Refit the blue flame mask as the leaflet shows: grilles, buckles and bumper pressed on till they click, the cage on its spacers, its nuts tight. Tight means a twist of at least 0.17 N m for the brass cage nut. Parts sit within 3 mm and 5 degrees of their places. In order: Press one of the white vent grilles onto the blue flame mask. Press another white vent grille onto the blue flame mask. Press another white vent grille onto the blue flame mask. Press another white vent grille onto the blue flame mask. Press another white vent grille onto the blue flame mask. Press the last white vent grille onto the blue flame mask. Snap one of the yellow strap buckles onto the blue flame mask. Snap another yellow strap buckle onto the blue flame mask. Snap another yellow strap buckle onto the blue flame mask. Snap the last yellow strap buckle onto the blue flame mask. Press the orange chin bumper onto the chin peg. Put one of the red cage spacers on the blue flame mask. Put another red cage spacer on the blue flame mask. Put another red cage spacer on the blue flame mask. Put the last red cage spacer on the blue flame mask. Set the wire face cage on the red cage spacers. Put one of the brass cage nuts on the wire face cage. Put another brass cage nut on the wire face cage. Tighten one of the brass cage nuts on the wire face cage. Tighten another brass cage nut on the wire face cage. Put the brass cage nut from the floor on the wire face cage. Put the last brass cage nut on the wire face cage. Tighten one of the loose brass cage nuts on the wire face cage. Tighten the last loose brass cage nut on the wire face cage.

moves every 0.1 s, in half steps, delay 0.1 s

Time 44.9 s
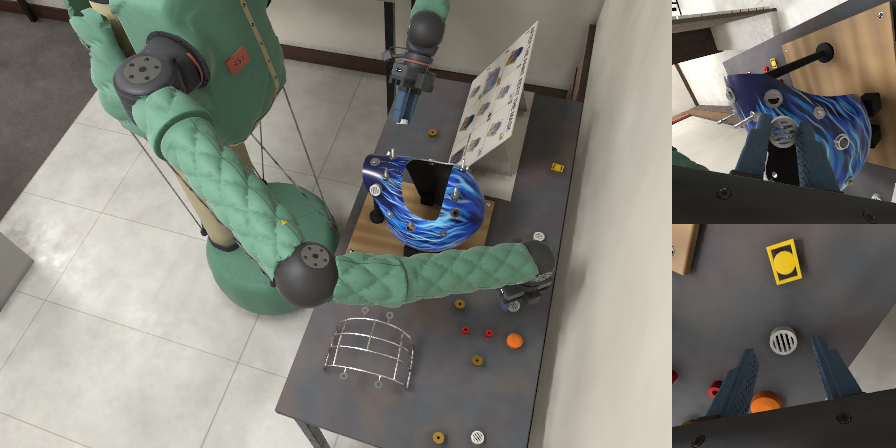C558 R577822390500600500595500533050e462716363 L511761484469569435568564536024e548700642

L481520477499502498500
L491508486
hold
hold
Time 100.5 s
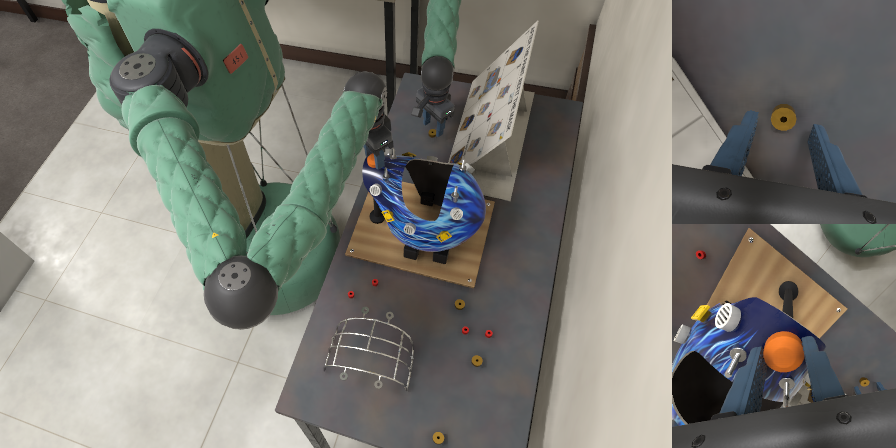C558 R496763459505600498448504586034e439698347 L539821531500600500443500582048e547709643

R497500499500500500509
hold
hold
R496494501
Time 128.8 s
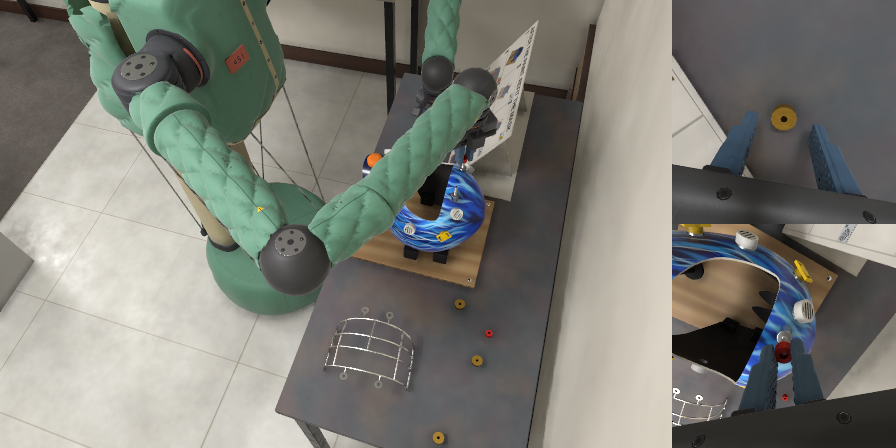C558 R547758452500600500593500537014e460697360 L539821531500600500443500582048e547708643

R498526501
R497528499e508520505
R496520500502500499515e506512504 Le503506492
R496510500502500499511
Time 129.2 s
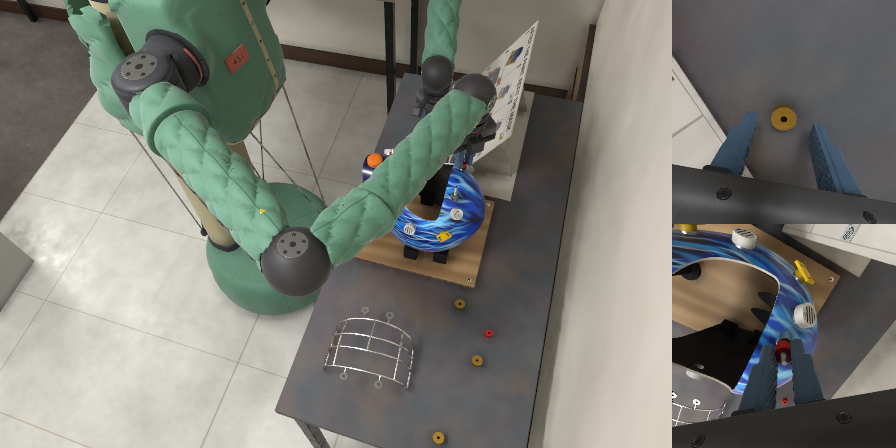C558 R547763452500600500593500537014e460699360 L539821531500600500443500582048e547708643

R496502500500500500500
hold
hold
hold
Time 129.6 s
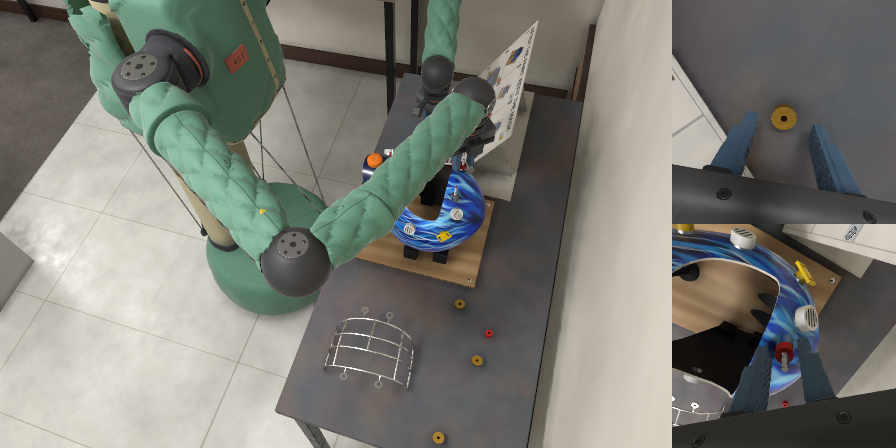C558 R547764452500600500593500537025e460699360 L539821531500600500443500582048e547709643

R497494499
R497468499
R497438499500500500512
R498416490
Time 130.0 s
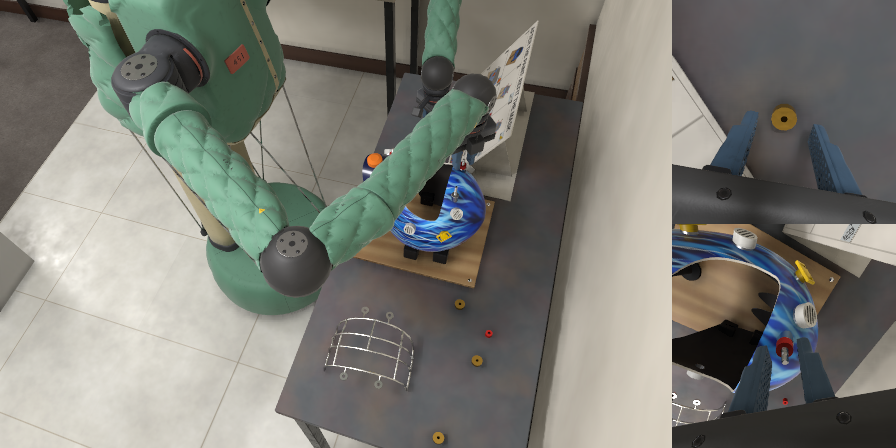C558 R547760452500600500593500537025e460698360 L539821531500600500443500582048e547709643

R502414476500496500512
R506444442500488500500e477478485
R510490413500482500500e465500475
R513532399500478500500
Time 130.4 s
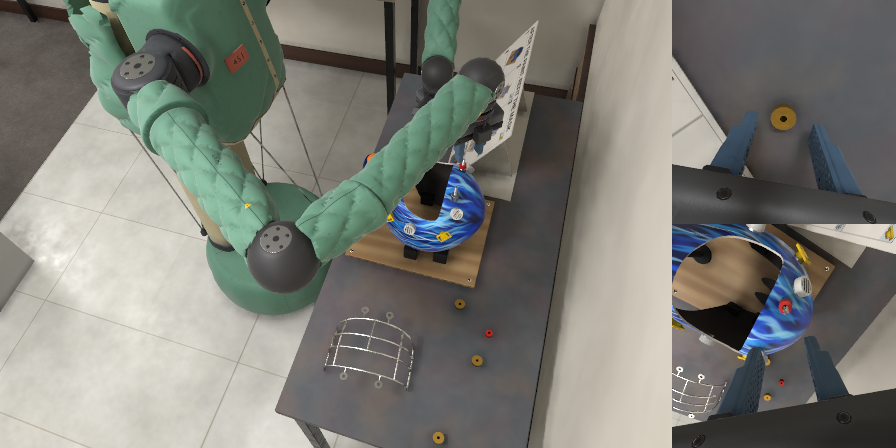C558 R548746443500600500591500542038e456691358 L539821531500600500443500582048e547709643

R515560403500476500500
R512574408500476500500
R512576412499476498500e474542482
R512576412499476498500e481540488
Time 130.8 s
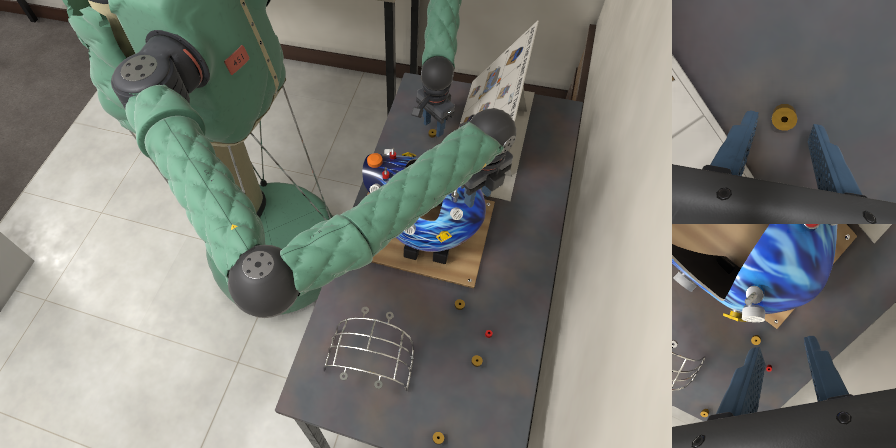C558 R551758425500600500583500556038e448698352 L539821531500600500443500582048e547709643

R511576410499476498500e484540491
R509578411500476500500e486542492
R510574413500476500500e490536495
R511578410499476498500
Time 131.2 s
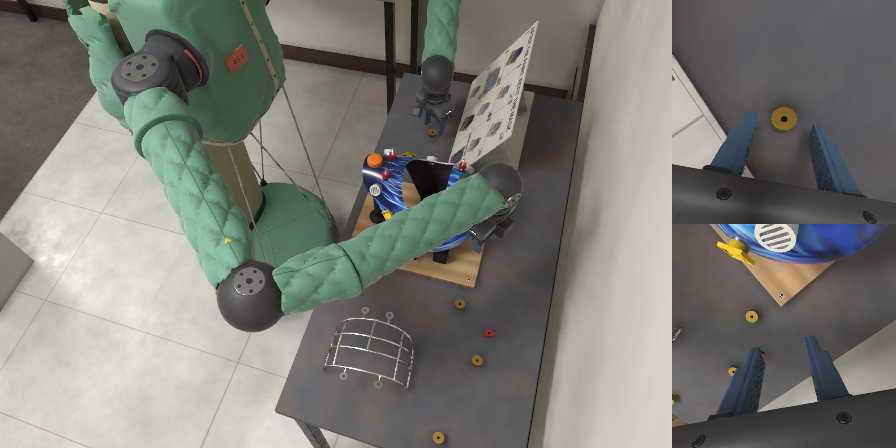C558 R554777404500600501570500571038e442705348 L539821531500600500443500582048e547709643

R512572412499476498500
R508580414497476499500
R511582421499478498500e507540508
R510588430499478498500e513542512
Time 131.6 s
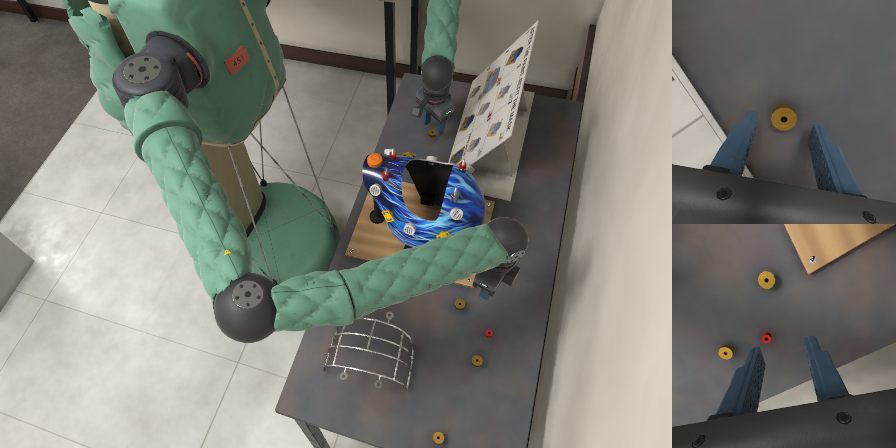C558 R557792387500600500557500582038e438713347 L539821531500600500443500582048e547709644

R505594440500478500500e519548516
R502590459498482501500e520550518
R502576478499490498500e524542519
R501556491499496498500e522534518
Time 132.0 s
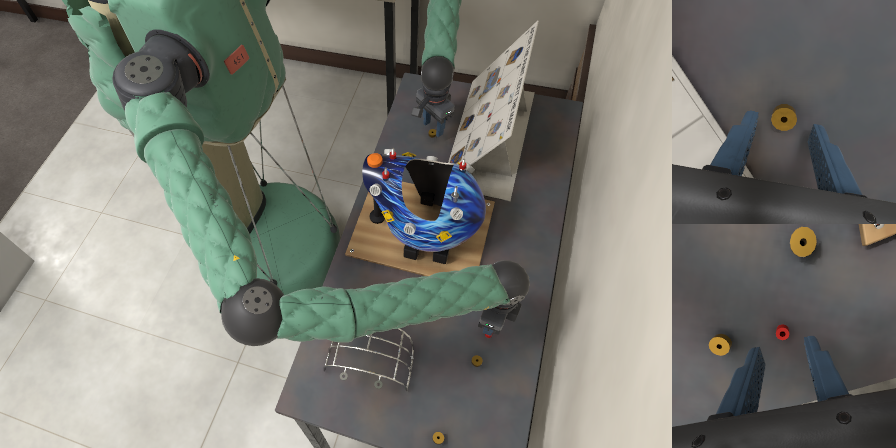C558 R559815373499600500543500590038e439721348 L539821531500600500443500582048e547709643

R499536496
R498516501
R498502501
hold
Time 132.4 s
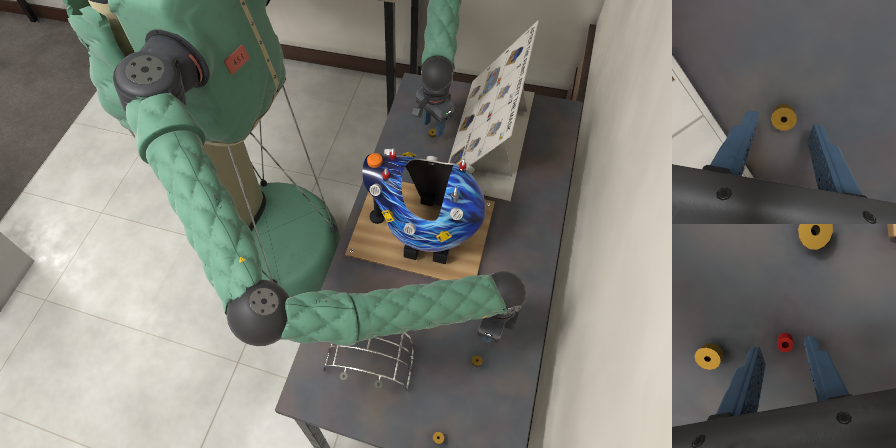C558 R559822373500600500543500590038e440725350 L539821531500600500443500582048e547709643

hold
hold
hold
R499496503
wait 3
R498512501
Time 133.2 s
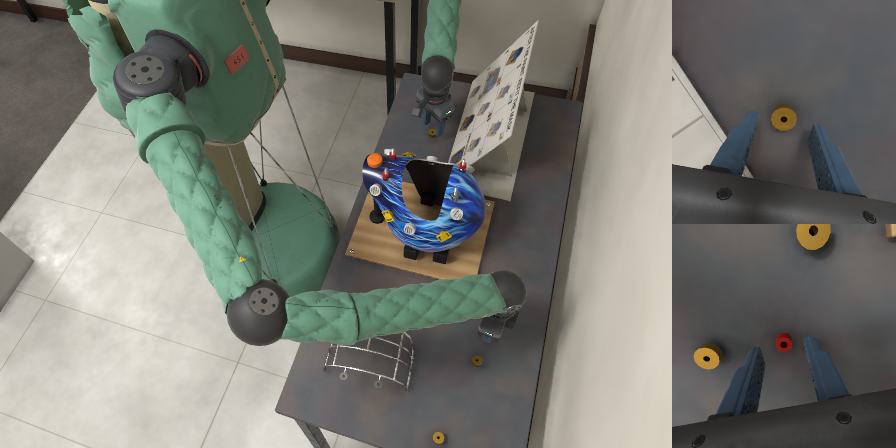C558 R559822373500600500543500590038e440725350 L539821531500600500443500582048e547709643

R498526501
R498526501
R498516501500500500462
R498508501
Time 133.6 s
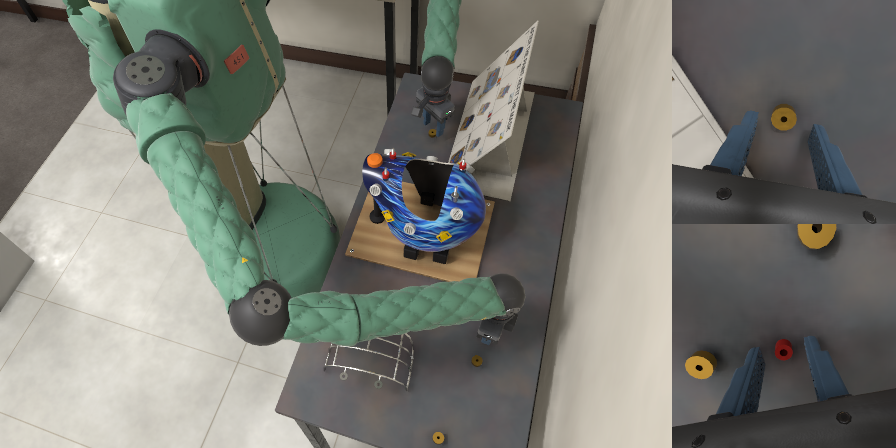C558 R559825373500600500543500590038e441728351 L539821531500600500443500582048e547709643

hold
hold
hold
hold
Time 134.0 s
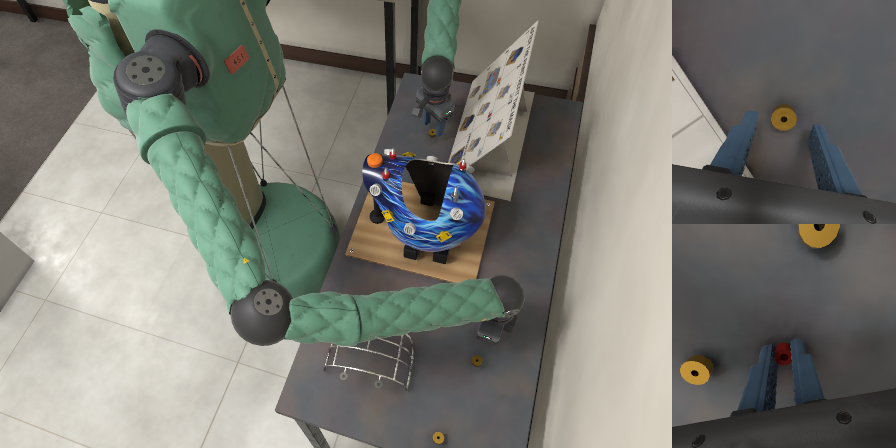C558 R559827373500600500543500590015e441728351 L539821531500600500443500582048e547709643

R498492501
R498470505
R495442510500502500500
R492416524500510500500e502466495
R485400540500518500500e502458493
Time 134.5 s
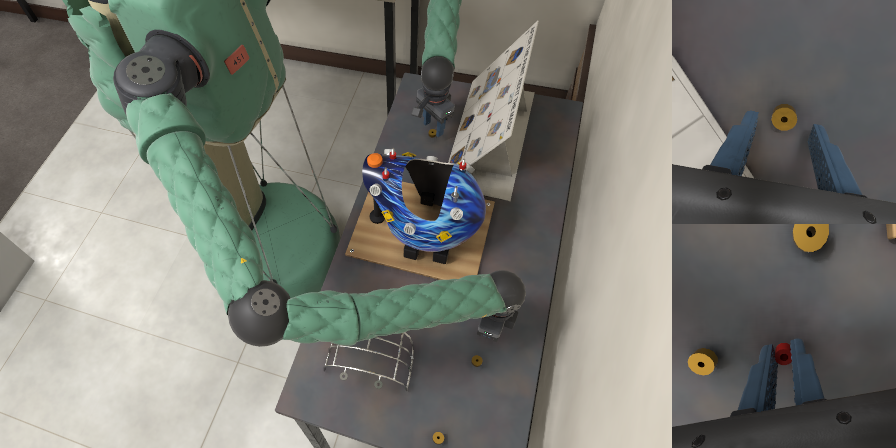C558 R559821374500600500543500590015e440726350 L539821531500600500443500582048e547709643

R481396552500522500500e500462494
R480402561500526500500e506466498
R477406569501528502500e506470500
R476408571501528502500e511468502
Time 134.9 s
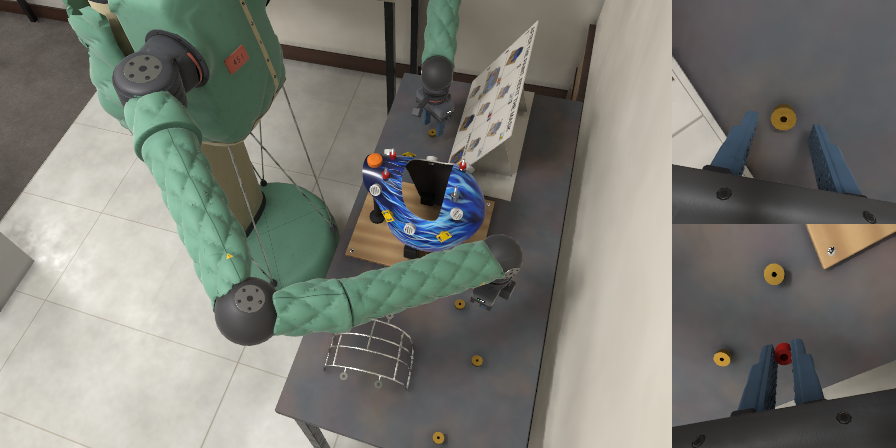C558 R556800385501600499557500582015e437716347 L539821531500600500443500582048e547709644

R476408573501528502500
R477408575502528499500
R477410570502528499500
R476408571501528502500e521464509
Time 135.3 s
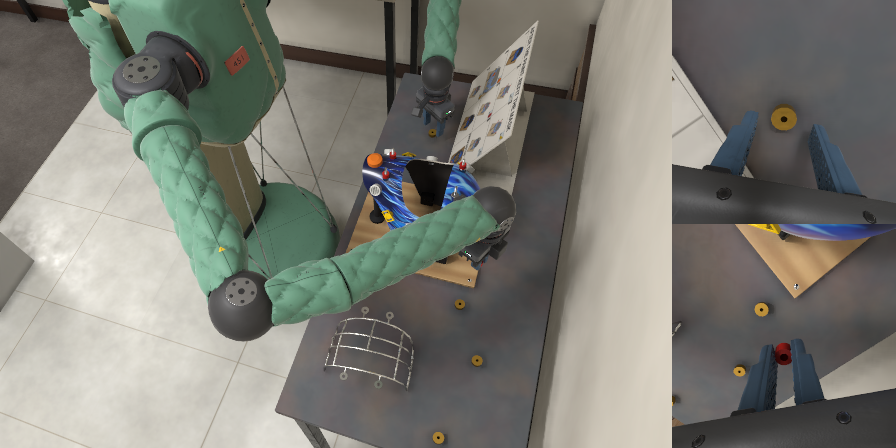C558 R551781400501600500573500568015e437708346 L539821531500600500443500582048e547709644

R474410574501528502500
R474408574500528500500
R472414573501528502500
R474416572503526501500e527468515
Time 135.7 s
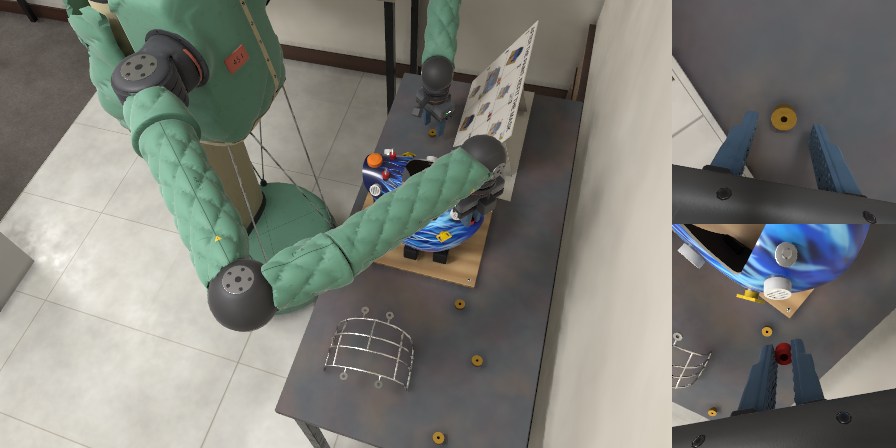C558 R546762416501600499586500551015e440700347 L539821531500600500443500582048e547709643

R474440567502520499500e528470517
R478462560500514500500e525484514
R483492539
R492512518
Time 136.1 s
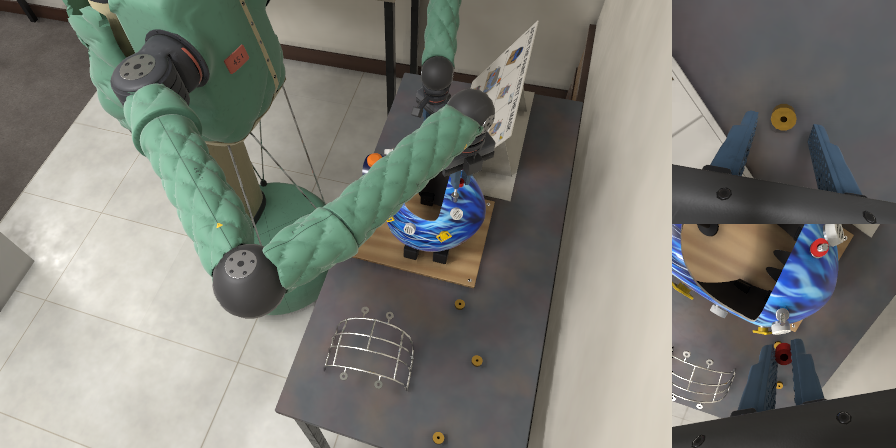C558 R541749431500600500593500537015e444693350 L539821531500600500443500582048e547709643

R495514504
hold
hold
hold
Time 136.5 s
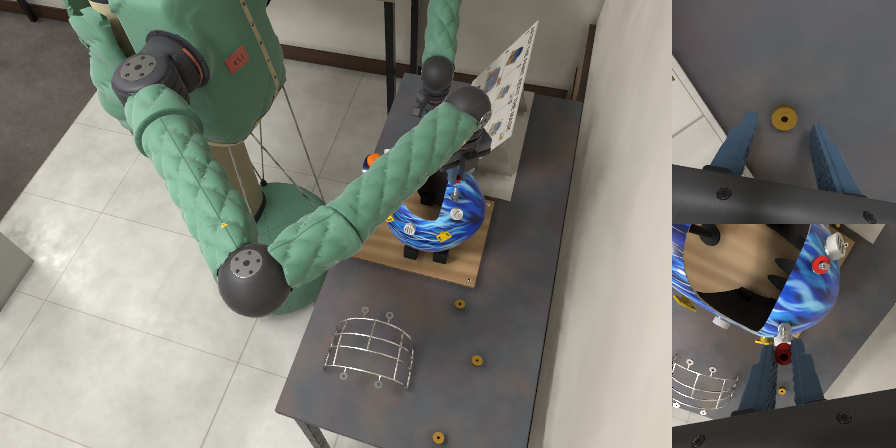C558 R540751433500600500593500537015e445694350 L539821531500600500443500582048e547709643

R498512501
R500524500
R499526498
R497520499
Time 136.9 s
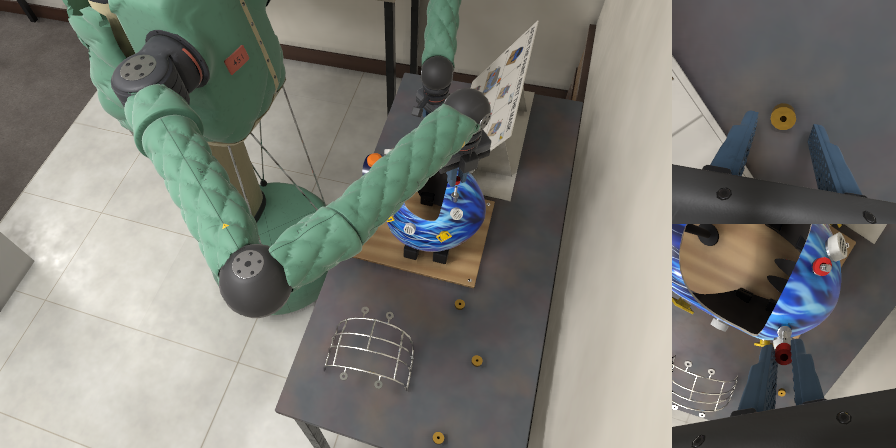C558 R541754433500600500593500537015e445696350 L539821531500600500443500582048e547709644

R497516499
R497510499
R497506499
hold
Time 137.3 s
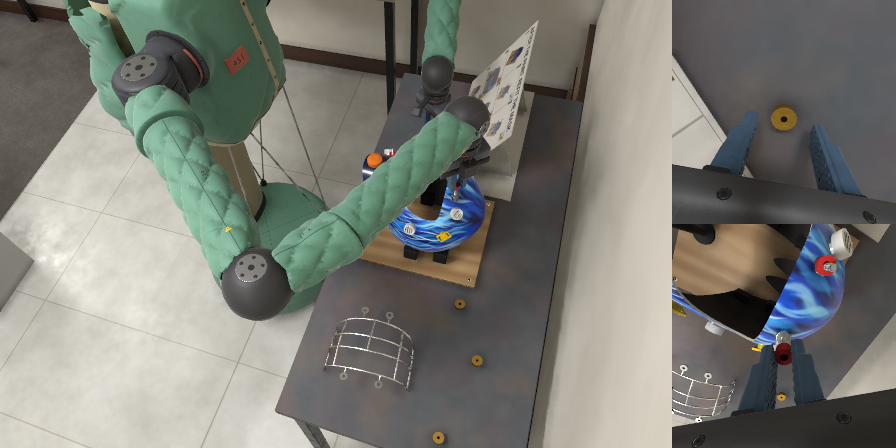C558 R541757433500600500593500537014e445698350 L539821531500600500443500582048e547709644

hold
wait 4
R496498500
hold
hold
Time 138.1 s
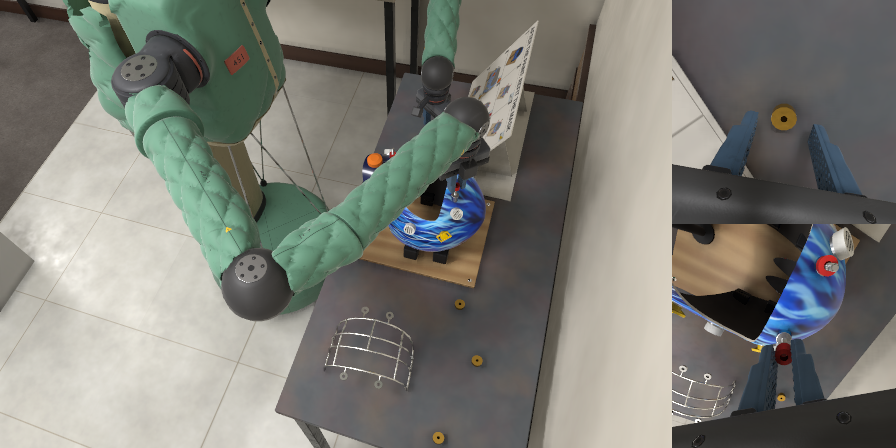C558 R541758433500600500593500537014e445698350 L539821531500600500443500582048e547709644

R497496499
R497498499
R497512499
R497526499
R497528499e508516503
R497522499500500500515e505510502
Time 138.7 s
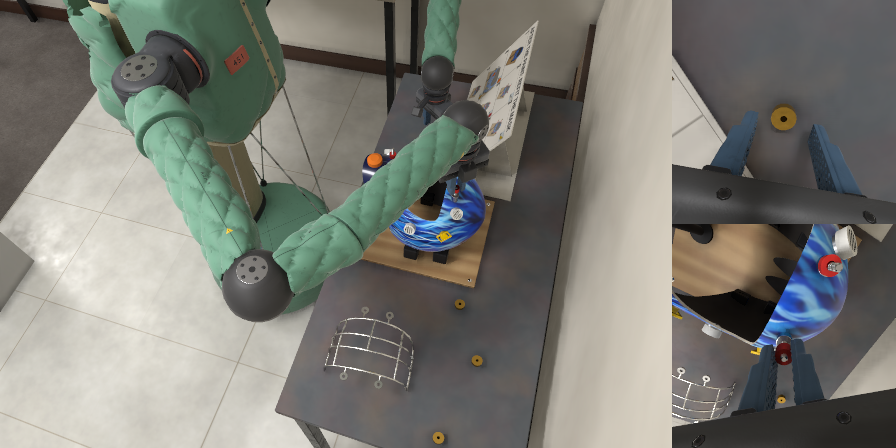C558 R541761433500600500593500537014e445700350 L539821531500600500443500582048e547709644

R498508501500500500510
R496502501
hold
R497492499
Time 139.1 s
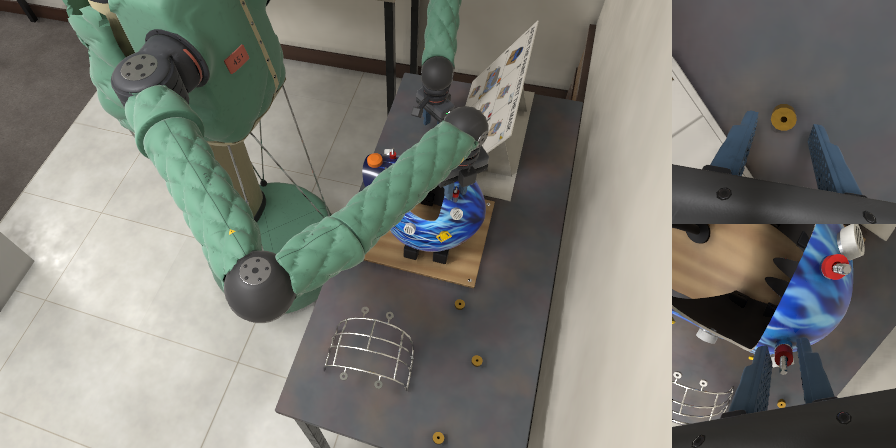C558 R541764433500600500593500537024e446700350 L539821531500600500443500582048e547709643

R497468499
R494442496499500498512
R482434481499498498500
R467444463500494500540
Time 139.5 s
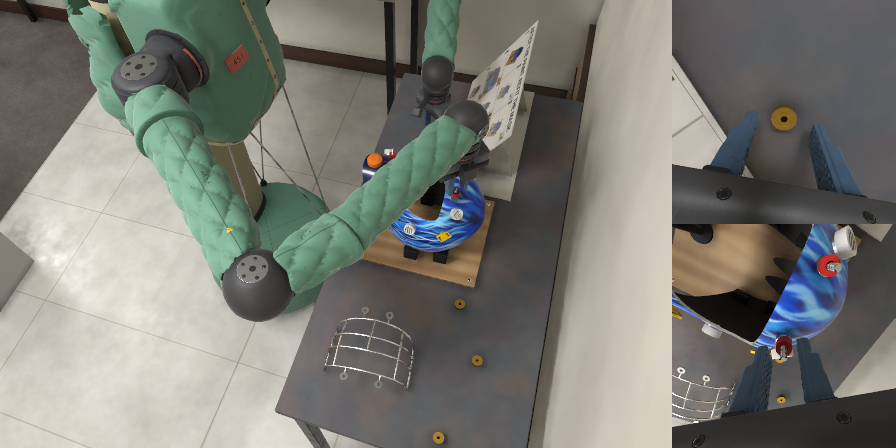C558 R541760433500600500593500537024e445698350 L539821531500600500443500582048e547709643

R451478439500486500540e442496471
R439514423501476502540e421510461
R435540420501470502531e420528464
R438550421500466500500e422530469
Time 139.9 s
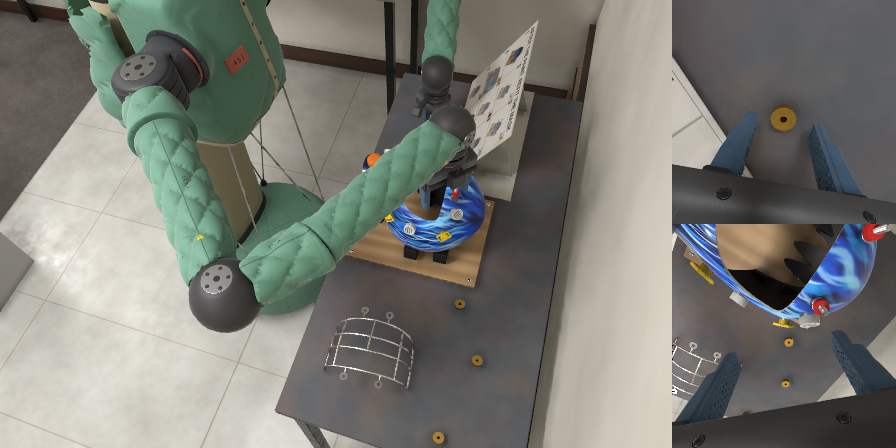C558 R531754421500600500589500546095e431696343 L539821531500600500443500582048e547709643

R441554424500466500500e421526472
R439554423500466500500
R439548424500468500500
R438552425500468500500
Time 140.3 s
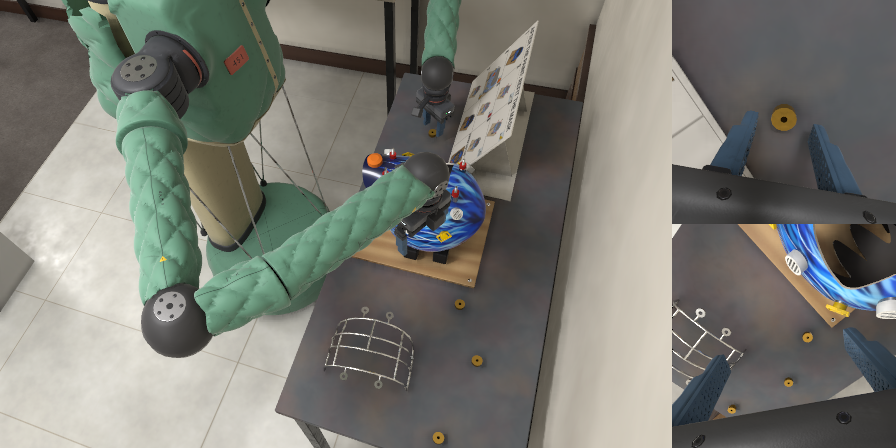C558 R518765404501600500574500567106e411701336 L539821531500600500443500582048e547709644

R439552424500466500500e422520487
R441552422500466500500e428514491
R442552426498468501500e433512493
R443554428498468501500e434516495
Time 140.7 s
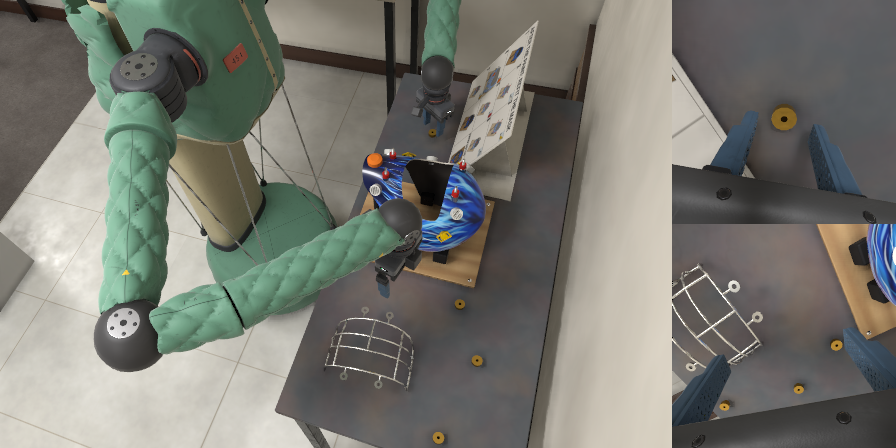C558 R507776389500600501557499582106e392705333 L539820531500600500443500582048e547708643

R443556429500466500500
R448564436500468500500
R460564451500476500500
R472556466498486501500
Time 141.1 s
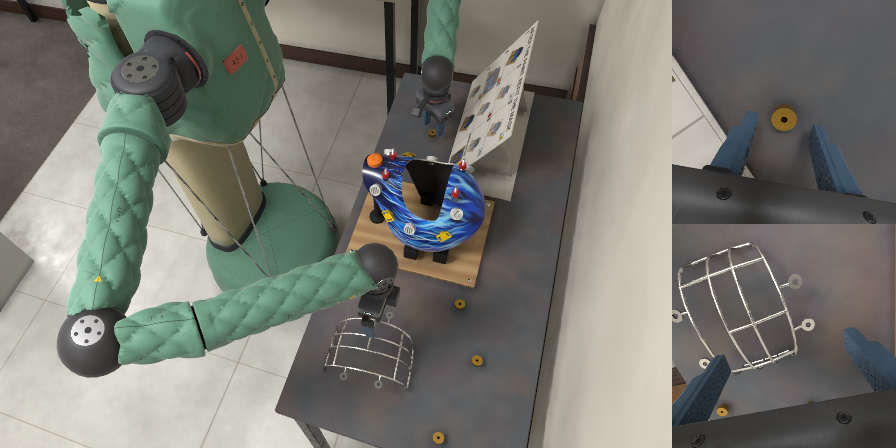C558 R493791372500600501532499595106e376708332 L539820531500600500443500582048e547709643

R485544482498494501500
R492530497
R496514501
hold
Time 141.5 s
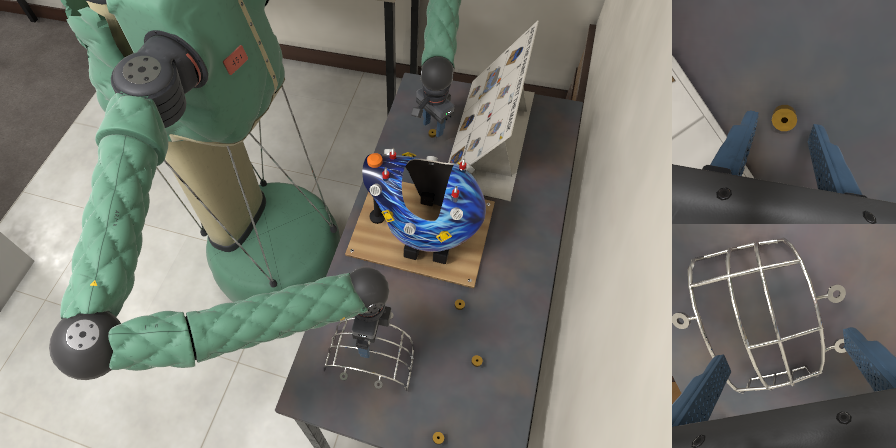C558 R489801367500600500526500597106e373711333 L539821531500600500443500582048e547709643

hold
hold
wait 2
R501496504
R502496506
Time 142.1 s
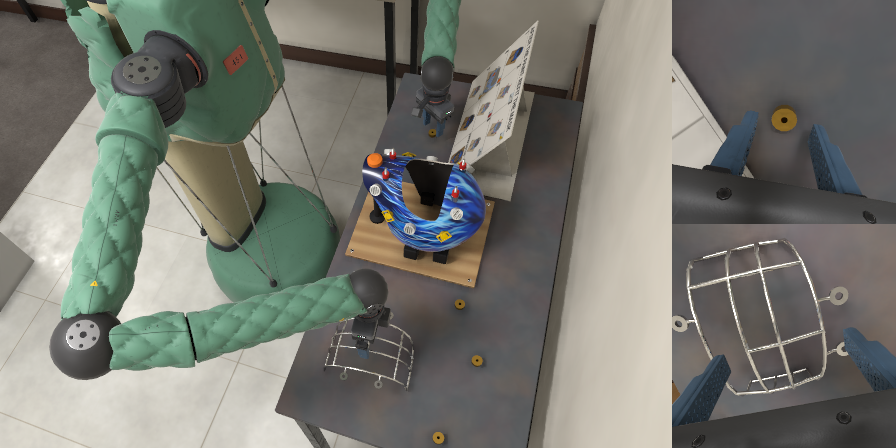C558 R489802367500600500526500597106e372711333 L539821531500600500443500582048e547709643

hold
hold
R499496503
hold
R499510503
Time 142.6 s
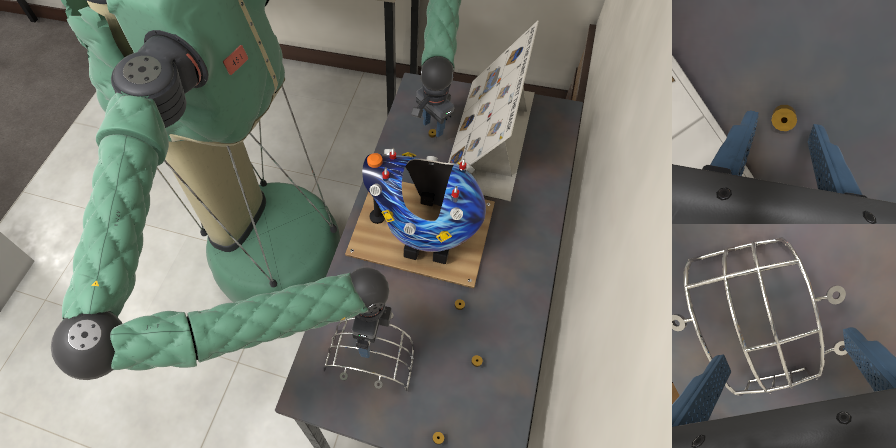C558 R490802367500600500526500597106e373711333 L539821531500600500443500582048e547709643

R499536503e522512500
R499548503e523510500
R500534500499498498500
R500516500499498498460
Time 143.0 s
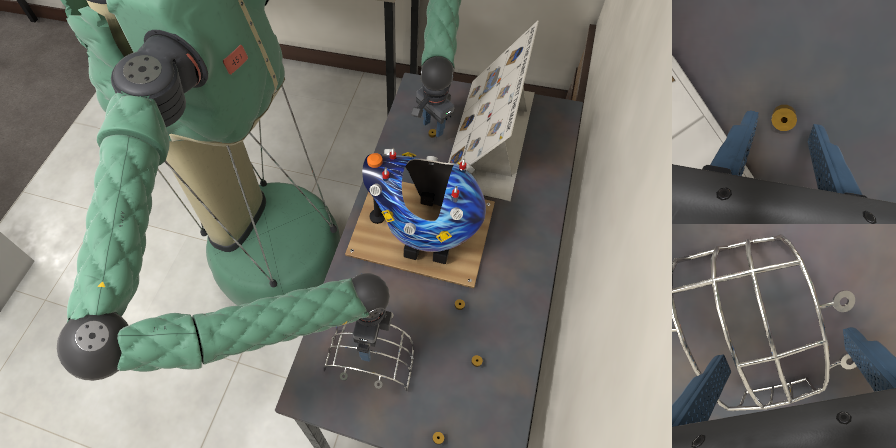C558 R490808368500600500526500597106e375713333 L539820531500600500443500582048e547709643

R499502503500500500460
R499496503500500500460
R499496503500500500460
R498496501500500500490
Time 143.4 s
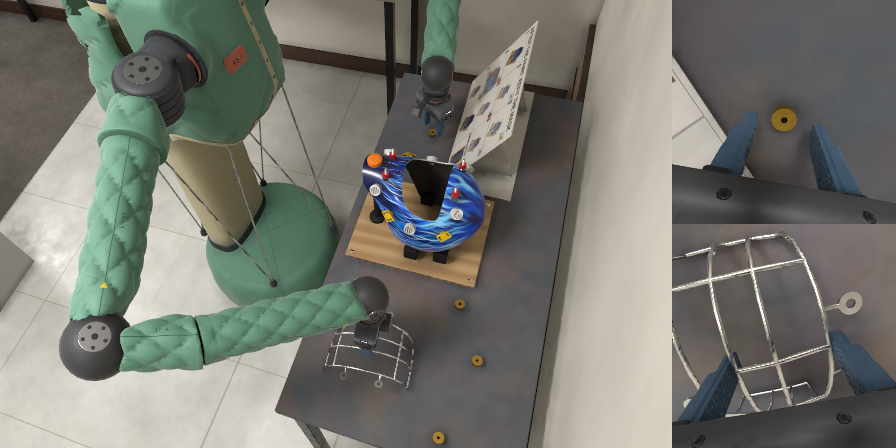C558 R490811367500600500525500597083e375713333 L539820531500600500443500582048e547709643

R498496501500500500490
R499488503500500500490
R499470503
R499446503498494501500
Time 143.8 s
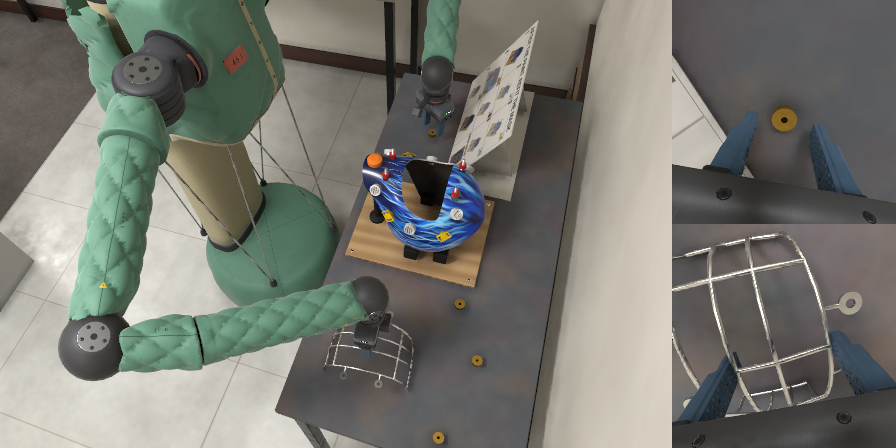C558 R490810367500600501525499597083e375713333 L539821531500600500443500582048e547709643

R501422504497484499500
R502406506500470500500
R502394510500456500500
R502386512498446501500e506466498
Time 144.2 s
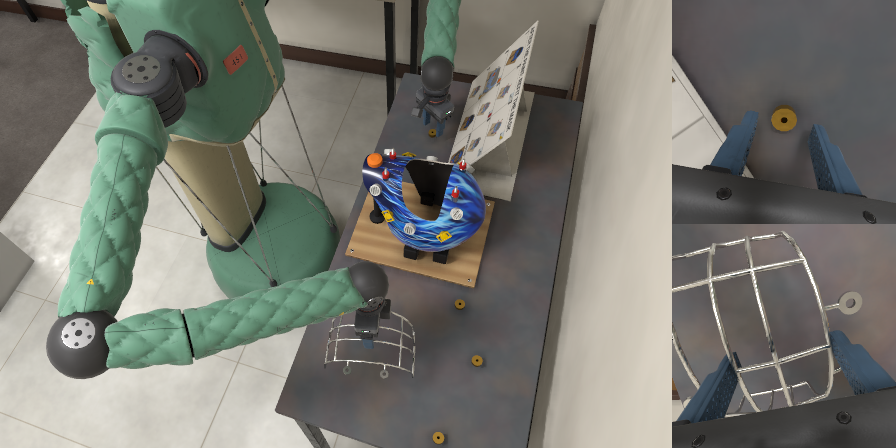C558 R490793368500600501509499600083e372710332 L539820531500600500443500582048e547709643

R506386515498446501500
R508388521500448500500
R509388529500448500500
R510390537500452500500
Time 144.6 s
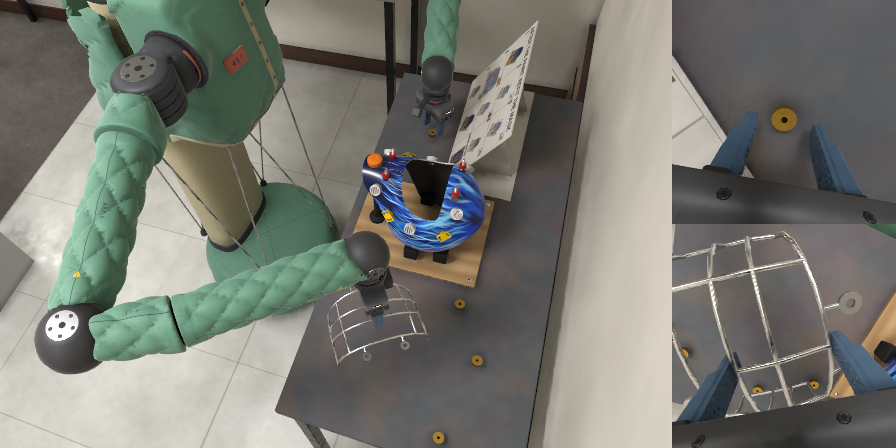C558 R491769371500600500468500595083e371703332 L539820531500600500443500582048e547709643

R512396544500456500500e540468500
R516402554498458501500e554466501
R521408567498458501500e565470501
R524420576500462500500e572476503
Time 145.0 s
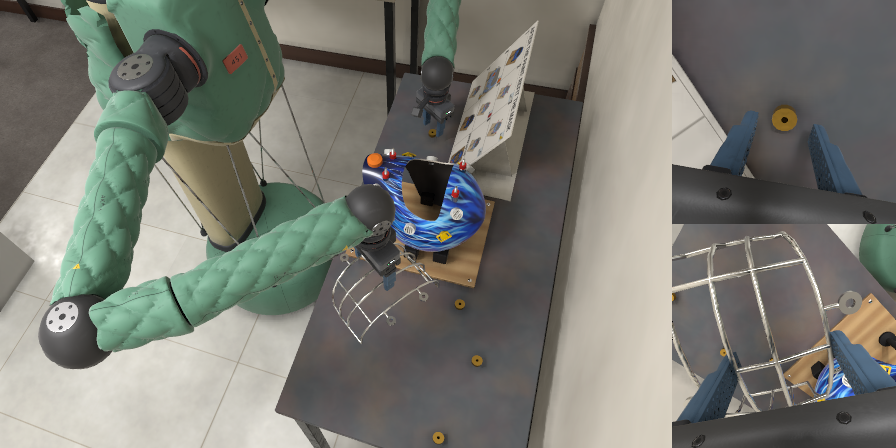C558 R494748382500600500438500579083e376696332 L539821531500600500443500582048e547708643

R529428587500464500500e581468506
R530442596500466500500
R532450597500468500500
R533458599500470500500
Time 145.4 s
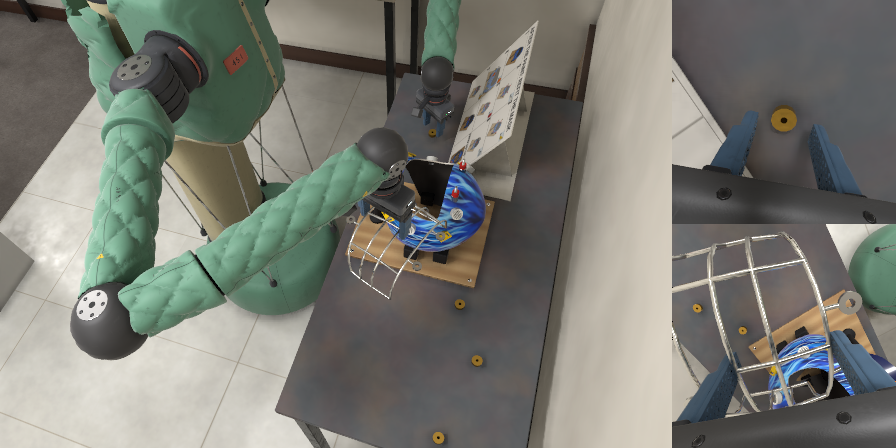C558 R501734400500600500420500560083e392690333 L539821531500600500443500582048e547709643

R535466604500472500500e604478521
R535478604501474497500e605478529
R533490605501478497500e604486531
R530506602500482500500e605496535
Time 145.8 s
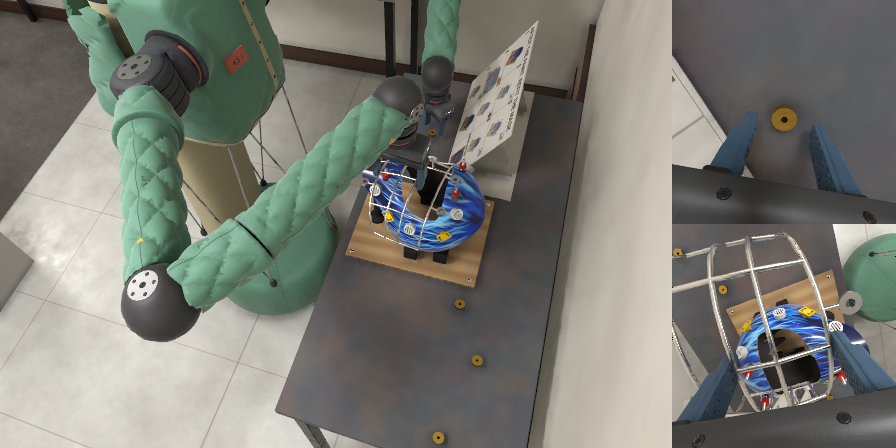C558 R509729422500600500409500541083e413685338 L539821531500600500443500582048e547709643

R532520601500486500500e607504539
R531538593500492500500e598516538
R525558584502494499500e586528536
R520568563e567532530
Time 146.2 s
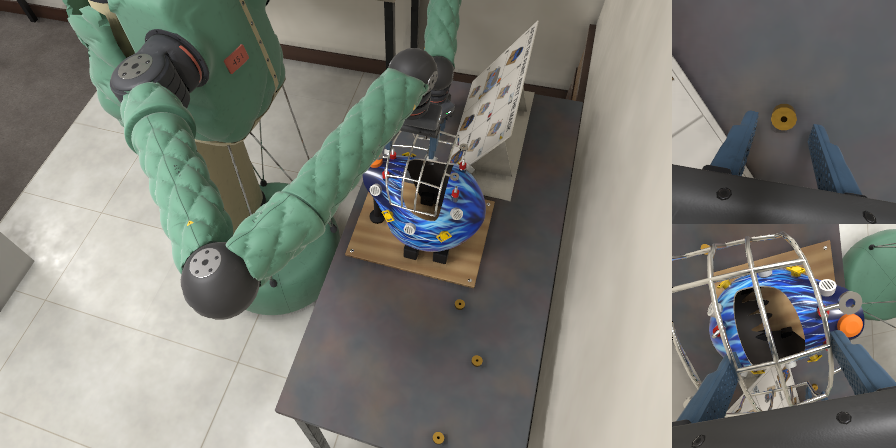C558 R515734442499600500406499534083e434684346 L539821531500600500443500582048e547709643

R510570537
R501558515499500498500
R497542503
R498524501
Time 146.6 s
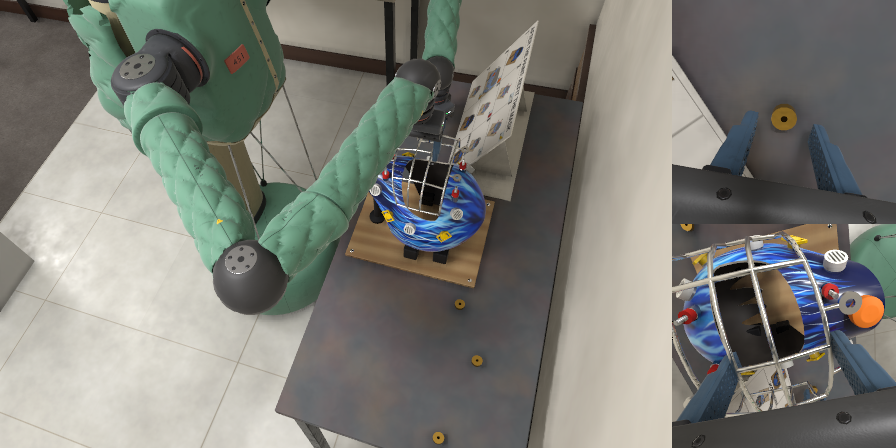C558 R519750451500600500405500532083e444691350 L539821531500600500443500582048e547709643

R498510501
hold
hold
hold
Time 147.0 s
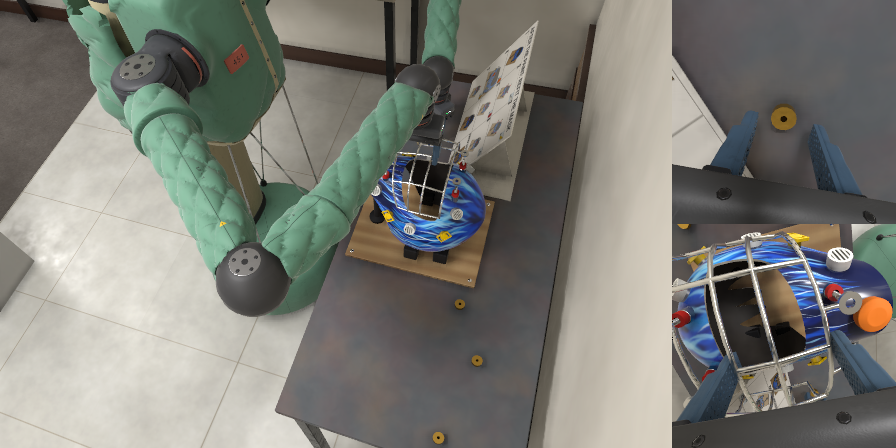C558 R519753452500600500405500532083e444693350 L539821531500600500443500582048e547709643

hold
R497496497
R496496495
R494496496
hold
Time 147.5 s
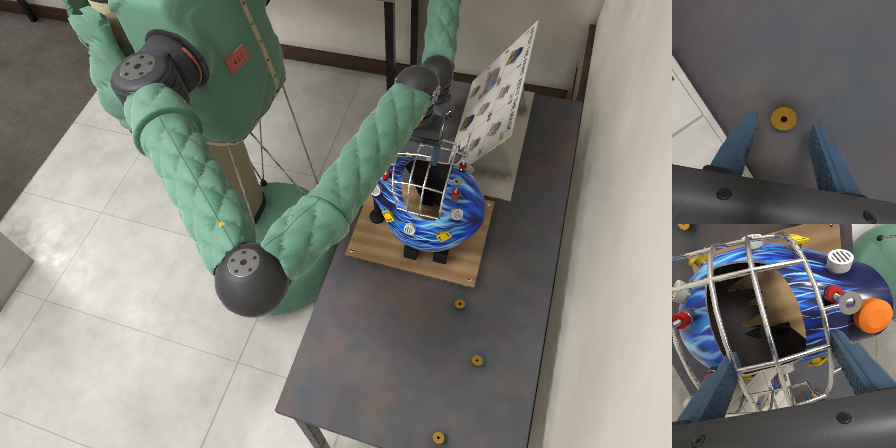C558 R519753451500600500405500532083e444693350 L539821531500600500443500582048e547709643

hold
R497496499
hold
R497500499
R498510501
R501516502
